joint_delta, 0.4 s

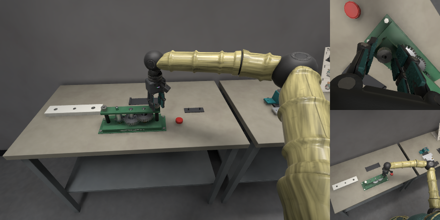R joints 101 40 79 100 97 85 -137, 766 -141 140, 1 0 -100, -27 96 -1, 40. Torso joints 639. Base. Head -14 40. Camera 132 -22 647, 74 -19 -65, -25 -97 0

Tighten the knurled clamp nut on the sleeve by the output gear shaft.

R497500503500498502226500 B500500500 E500500
